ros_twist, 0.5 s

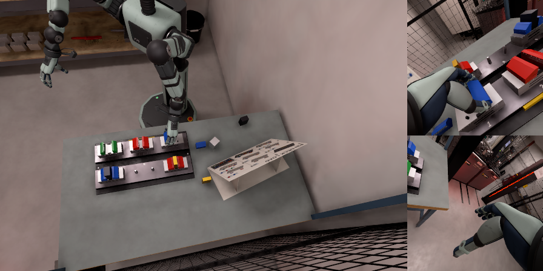R 539 -159 1178, 0 0 -100, 100 0 0, 81, tips 13 -10 103, 18 89 104, 3 90 105, -11 90 102. L 423 367 995, 25 -24 -94, -70 -71 -1, 50, tips 13 -9 105, 17 -72 105, 3 -72 105, -10 -65 102. Base. Camera 778 733 2129, -38 -17 -91, -56 82 8

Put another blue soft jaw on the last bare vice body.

right_twist: {linear: {x: 0.001, y: 0.000, z: 0.000}, angular: {x: 0.00, y: 0.00, z: 0.00}}
right_gripper: {position: 0.081}
right_thumb: {thumb_x: 0.000, thumb_y: 0.000, thumb_z: 0.000}
right_index: {index_x: 0.000, index_y: 0.000, index_z: 0.000}
right_middle: {middle_x: 0.000, middle_y: 0.000, middle_z: 0.000}
right_ring: {ring_x: 0.000, ring_y: 0.000, ring_z: 0.000}
left_twist: {linear: {x: 0.001, y: -0.003, z: -0.008}, angular: {x: 0.03, y: 0.07, z: 0.00}}
left_gripper: {position: 0.035}
left_thumb: {thumb_x: 0.000, thumb_y: -0.008, thumb_z: -0.004}
left_index: {index_x: 0.001, index_y: 0.006, index_z: -0.001}
left_middle: {middle_x: 0.000, middle_y: 0.002, middle_z: -0.002}
left_ring: {ring_x: 0.000, ring_y: 0.000, ring_z: 0.000}
cmd_vel: {linear: {x: 0.000, y: 0.000}, angular: {z: 0.000}}
